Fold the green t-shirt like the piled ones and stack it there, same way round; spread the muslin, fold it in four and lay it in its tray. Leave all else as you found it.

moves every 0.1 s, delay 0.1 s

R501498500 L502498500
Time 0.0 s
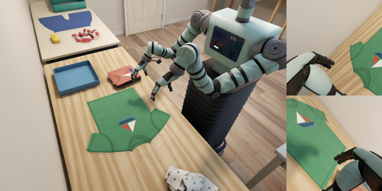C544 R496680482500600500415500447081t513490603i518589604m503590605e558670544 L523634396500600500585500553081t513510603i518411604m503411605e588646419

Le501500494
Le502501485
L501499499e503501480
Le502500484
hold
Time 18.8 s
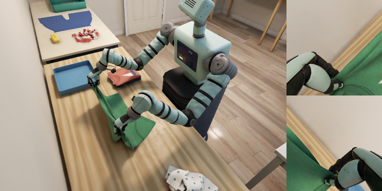C544 R428674454488599494414487450001t512527605i518540605m503542606e492676515 L475674372489599493586513550000t512471605i518459605m503458606e559676397

hold
hold
hold
hold
hold
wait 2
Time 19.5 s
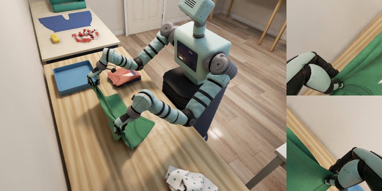C544 R428674454488599494414487450001t512527605i518540605m503542606e492676515 L475673372489599493586513550000t512471605i518459605m503458606e559676397

hold
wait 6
R501498500499500501500
R500496499 L501496500499500501500
R500493499 L501493499
R500489496499499502500 L502489497499499502500
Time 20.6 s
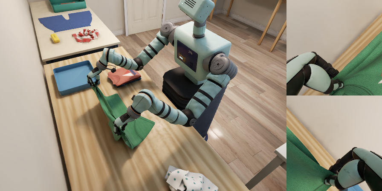C544 R428673453488599493414486450001t512527605i518540605m503542606e491675514 L475672372488599493585514550000t512471605i518459605m503458606e559676397

R499484493498498503500 L503485496498499503500
R498479491497498504500 L504479494497498504500
R497475489497498504500 L504475493497497504500i496529481
R497472488497497505500 L504473492497497504500
R497471487496497505500 L504471491497498505500
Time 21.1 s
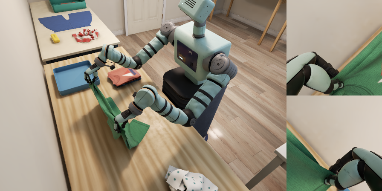C544 R426661447481597487418477447001t512527605i518540605m503542606e488669511 L477661368482597487582522552000t512471605i518459605m503458606e558673395

R496471487496497505500 L504471492496498505500
R496471487496497506500e490482496 L504471492496497505500
R497470487496498506500e491482496 L504471491496497506500
R497470487496498505500 L504471491496497505500
R497471487496497505500 L504471492497497505500
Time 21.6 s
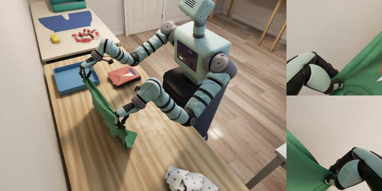C544 R423646439473594480423466446001t512528605i518540605m503542607e484660507 L478646362473594479577534554000t512471605i518459605m503458606e556668392

R497471487496497506500 L504471492497497505500i496529481e498488491
R497471487496497506500 L504471492496497505500
R497471487496497505500 L504471492496497506500
R497472488496497505500 L504472492496498506500
R497474489497498505500 L504474493496498505500
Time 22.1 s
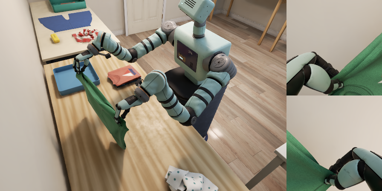C544 R421631430466589471430455444001t513528605i518541605m503542607e481650504 L479631357465589472570545555000t512471605i518459605m503458606e555661388

R498478491497498504500i495472481 L503478495497498504500
R498482493497498504500 L503482496498498503500
R499487496 L502488497
R500492499 L501492499499499501500
R501495500499499501500t507545472m502482488 L501495500
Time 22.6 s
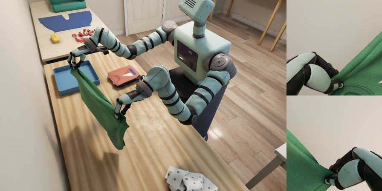C544 R420623426462587468434450444001t513528605i518541605m503542607e480644501 L480623354462587468566550556000t512471605i518459605m503458606e554657386

R501497501 L502497501
hold
Ri495471481
hold
hold
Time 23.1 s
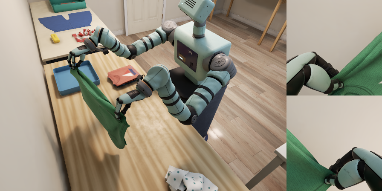C544 R419622426462586467434449444001t513528605i518541605m503542607e480644502 L480623354462586467566550556000t512471605i518459605m503458606e554657386

hold
hold
hold
hold
hold
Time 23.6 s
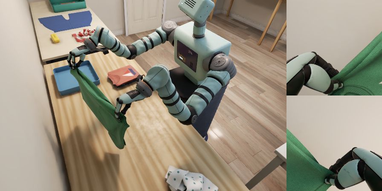C544 R419622426462586467434449444001t513528605i518541605m503542607e480644502 L480623354462586467566550556000t512471605i518459605m503458606e554657386

hold
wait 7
R502499502 L502499502
R504501503 L504501503
R505504504 L506503505
R507507505 L509506507
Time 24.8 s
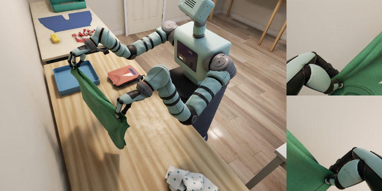C544 R420623427462586467434449444001t513528605i518541605m503542607e481646502 L481624355462586467566550556000t512471605i518459605m503458606e554659386

R510509507 L512509509500499500500
R511512508500499500500 L514512510
R513514509 L516514511500499500500
R514516510501499500500 L517516513500499500500
R515518510501498499500 L517517513500499500500
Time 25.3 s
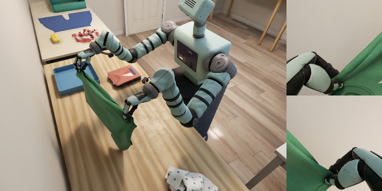C544 R426631430462586467435449444001t513528605i518541605m503542607e483657506 L488631360462586467565551557000t512471605i518459605m503458606e559669390

R515518510 L517518513500498500500
R514518511500499500500 L517518514e514518506
R514519511 L517518514
R514519511 L516518513501499499500
R514519512500499500500 L515518513
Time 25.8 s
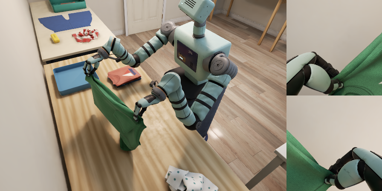C544 R433642436463586466436450442001t513528605i518541605m503542607e488669511 L497642367462586466564551558000t512471605i518459605m503458606e567680395

R513519513 L514519514
R512518513501499499500 L514519514
R513518513 L514518514500499500500
R513519513500499500500 L514519514
R513519513e510516518 L514519514
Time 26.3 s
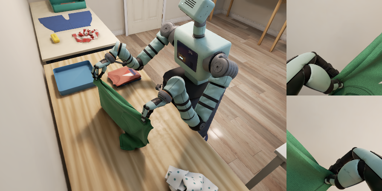C544 R440653443463587466437450441001t513528605i518541605m503542607e494680519 L505653374463586466563551559000t512471605i518458605m503458606e577690401

R513519513 L514519514
R513519513 L514518514500499500500e523511506
R513519512 L514518513
R513519512 L514519513
R513519513500499500500 L514519513
